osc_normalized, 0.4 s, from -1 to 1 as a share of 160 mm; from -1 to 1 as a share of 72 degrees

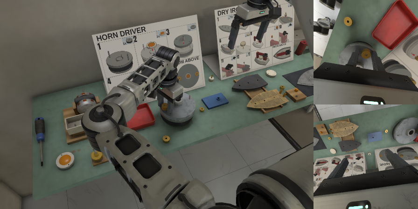R 506 -229 271, 0 0 -100, 0 100 0, 110. L 507 70 83, 0 0 -100, 95 31 0, 36. Base. Camera 37 322 677, 61 -28 -74, -43 -90 -1

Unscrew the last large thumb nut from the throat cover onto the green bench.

[0.000, 0.000, 0.000, 0.000, 0.000, 0.000, -1.00, -0.001, -0.001, -0.002, -0.001, 0.001, -0.515, 0.78, 0.000, 0.000, 0.000]
